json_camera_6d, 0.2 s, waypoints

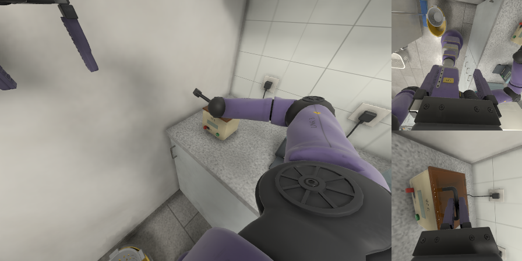R 100 -108 587, 17 -20 97, 43 -87 -25, 9. L -169 -73 151, 0 73 68, 73 -47 50, 68. Camera 487, 0 -73 -68
{"right": {"position": [0.100, -0.108, 0.587], "rotation": [-0.885, -0.461, 0.063, 0.433, -0.865, -0.252], "gripper": 0.009}, "left": {"position": [-0.169, -0.073, 0.151], "rotation": [-0.687, -0.496, 0.531, 0.726, -0.468, 0.503], "gripper": 0.068}}

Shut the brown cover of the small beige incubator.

{"right": {"position": [0.100, -0.106, 0.589], "rotation": [-0.886, -0.459, 0.062, 0.430, -0.865, -0.260], "gripper": 0.012}, "left": {"position": [-0.169, -0.073, 0.151], "rotation": [-0.687, -0.496, 0.530, 0.726, -0.469, 0.503], "gripper": 0.068}}
